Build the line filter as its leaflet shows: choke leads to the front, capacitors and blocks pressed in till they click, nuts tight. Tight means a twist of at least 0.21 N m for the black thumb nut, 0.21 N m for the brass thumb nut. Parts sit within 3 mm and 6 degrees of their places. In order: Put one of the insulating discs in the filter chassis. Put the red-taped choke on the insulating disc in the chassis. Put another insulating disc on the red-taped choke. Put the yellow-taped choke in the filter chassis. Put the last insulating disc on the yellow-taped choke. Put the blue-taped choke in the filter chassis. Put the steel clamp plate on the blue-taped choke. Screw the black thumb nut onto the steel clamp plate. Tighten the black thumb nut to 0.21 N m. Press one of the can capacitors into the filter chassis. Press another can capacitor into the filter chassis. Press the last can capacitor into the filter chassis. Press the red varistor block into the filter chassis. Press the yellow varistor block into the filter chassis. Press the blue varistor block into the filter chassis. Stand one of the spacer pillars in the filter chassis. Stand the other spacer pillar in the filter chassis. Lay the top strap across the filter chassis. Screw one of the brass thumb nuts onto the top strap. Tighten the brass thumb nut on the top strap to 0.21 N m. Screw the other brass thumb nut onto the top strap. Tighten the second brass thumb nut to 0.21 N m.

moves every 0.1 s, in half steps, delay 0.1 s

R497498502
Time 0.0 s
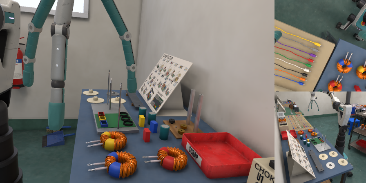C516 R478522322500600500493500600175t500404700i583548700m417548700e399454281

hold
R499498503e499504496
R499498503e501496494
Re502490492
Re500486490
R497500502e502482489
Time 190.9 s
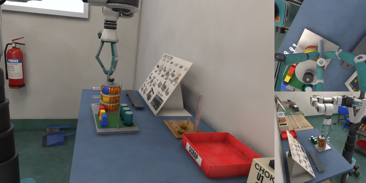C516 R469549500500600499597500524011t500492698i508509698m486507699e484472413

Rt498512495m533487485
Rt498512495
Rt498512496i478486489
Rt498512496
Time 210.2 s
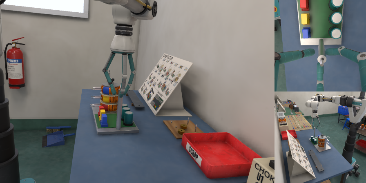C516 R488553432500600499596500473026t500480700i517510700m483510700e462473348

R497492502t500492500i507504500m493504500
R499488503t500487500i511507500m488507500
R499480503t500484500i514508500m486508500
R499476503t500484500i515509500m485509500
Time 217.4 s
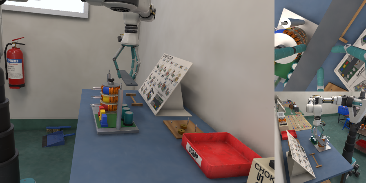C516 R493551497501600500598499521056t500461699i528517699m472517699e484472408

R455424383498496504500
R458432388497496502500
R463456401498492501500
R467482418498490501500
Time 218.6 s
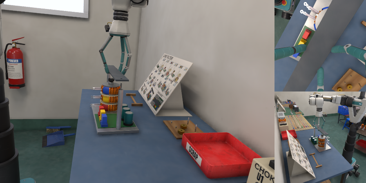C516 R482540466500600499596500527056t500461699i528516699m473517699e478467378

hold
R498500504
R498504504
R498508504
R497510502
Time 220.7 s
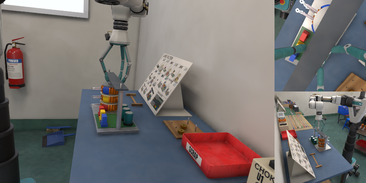C516 R482549467500600499596501527057t500460699i528517699m472517699e479471379

Rt500501500i500500501m501500500
Rt500499500i501500500m499500500
R497498499t500499500i502500500m498501500
R499484498500502500500t500498500i503500500m497500500
R507466495500506500500t500498500i503501500m497501500
R526452489500520500500t500492500i512506500m490505500
R548450479500536500500m490505500
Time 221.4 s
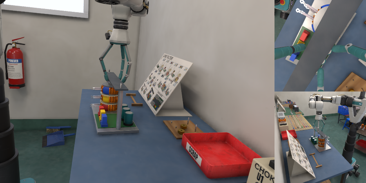C516 R483547466499600499597501526062t500458699i530518699m470518699e479471378

R578464468500556500500t500497500i507504500e491484472
R598482456500566500500t500502500e491492470
R610506448499562498500e489500471
R614528443499550498500
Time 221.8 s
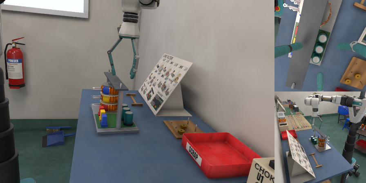C516 R494541462499600500600501499081t500452699i540524699m460523699e477468375

R611546442499532498500
R610556445499520498500
R607566447501512497500
R605572451501510497500
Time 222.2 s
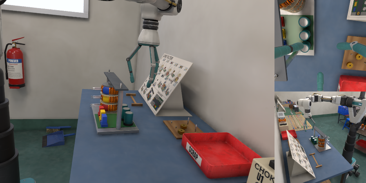C516 R513547452498600499597501476080t500453699i540524699m460523699e476471372

R602578454501518497500
R599582453501528497500
R594584457501544497500
R591586459501556497500
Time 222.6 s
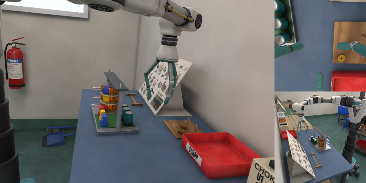C516 R531560444498600500594501467080t500453699i540524699m460523699e477476374

R583584462499564498500
R574582466498562497500
R554570477498546497500
R533558484499528496500
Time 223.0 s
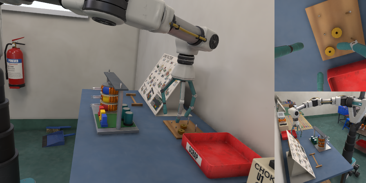C516 R545575437498600500578502437080t500453699i540524699m460523699e479483381

R515536494
R503516498
R498502501
hold
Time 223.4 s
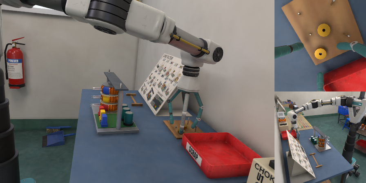C516 R550583435499600500570500428080t500453699i540524699m460523699e480487385

hold
R496508501500500500500t500506500i495497500m505497500
R494518499t500511500i490494500m509494500
R494524499t500512500i490494500m510494500
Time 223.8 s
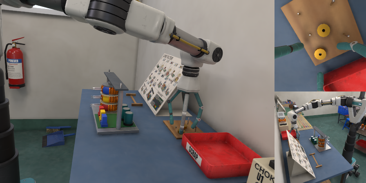C516 R550583435500600500570500428080t500454699i540523699m460523699e480487384

R496520498t500512500i490494500m510494500
Rt500502500i498498500m502499500
R497502499t500506499i492495499m508496499
Rt500504500i497498500m503498500
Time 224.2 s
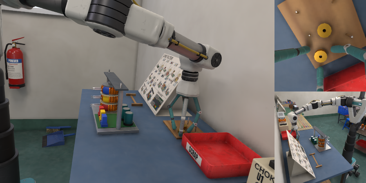C516 R550587435499600500570500428050t500469700i527516700m472516699e479489385

Ri497498500m503498500
Rt500502500i496498500m503498500
Rt500507498i490494497m509495498
Rt500499500i501500500m500500501
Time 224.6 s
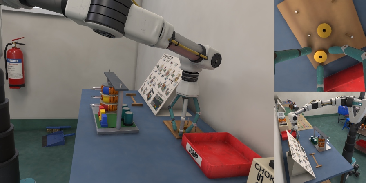C516 R550587435499600500570500428041t500473699i523513699m477513699e479489385

Rt500498501i504502501m497502501
hold
hold
Rt500503500i498499500m503499500
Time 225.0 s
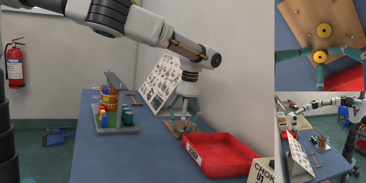C516 R550587435499600500570500428040t500473700i523513699m477513699e479489385

R497498499t500508500i493496500m508496500
Rt500512500i490494500m510494500
Rt500512500i490494500m510494500
Rt500502499i498499499m502499499
R496496501t500506497i491495496m508495496
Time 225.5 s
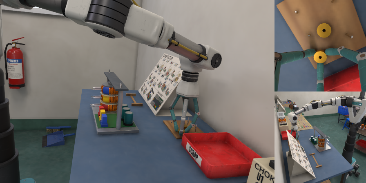C516 R550587435499600500570500428023t500482701i516509700m485509700e479489385

R497482499t500510495i486492493m513492493
R494462499500498500500t500508497i489494496m509494496
R482440498500490500500e496468476
R462424497500476500500
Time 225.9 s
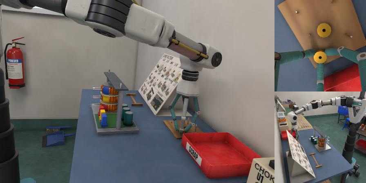C516 R550586435499600500570500429022t500483699i516509699m486509699e479488384

R437410497500460500500t500508497i488493496m511493496
R417402497500446500500t500507498i490494497m510495497
R404400496500436500500
R397404496498428501500t500508498i489493496m511494496
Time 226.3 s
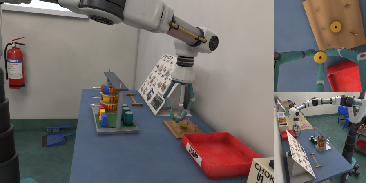C516 R542572434500600500582500443022t500483698i516509699m485509699e477480375

R394408495498420501500t500510497i486492495m513492495
R394412495499416503500t500511497i485491494m515491495
R393412497499414503500
R394412498499414503500m515491494
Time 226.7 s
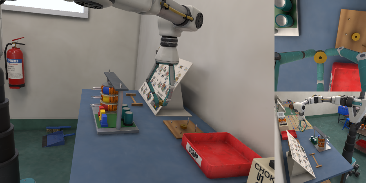C516 R526557433501600500599499483022t500483698i515508699m485509699e472474362

R391410498499414503500i485492494
R390412496499414503500
R387418495499416503500
R388430497498420501500e470482465
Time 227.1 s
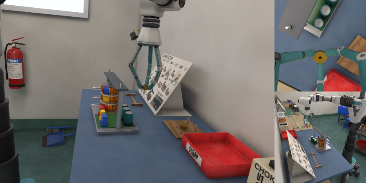C516 R508543433501600500595499532021t500483699i515508699m485509699e466471354

R400456499498430501500e476486473
R418484501498444501500
R447510500499464503500
R471522501t500506498i490496497m510494497
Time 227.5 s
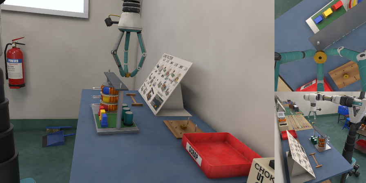C516 R492535432501600500573499568021t500483699i515508699m485509699e462468349

R488520501
R494512502
Rt500507498
hold
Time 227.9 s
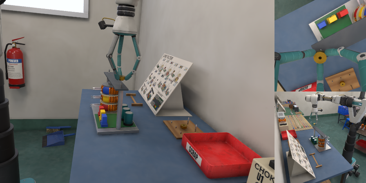C516 R488538432500600500568500573022t500483699i515509699m485509699e462469348

hold
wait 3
R497500502i491494497m511495496
R497506502
R497510502
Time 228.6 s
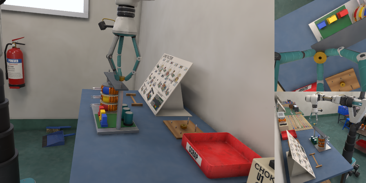C516 R488539432500600500568500573022t500483699i515508699m485509699e462469348

R497514499
R496514501
R496514501
R497512502
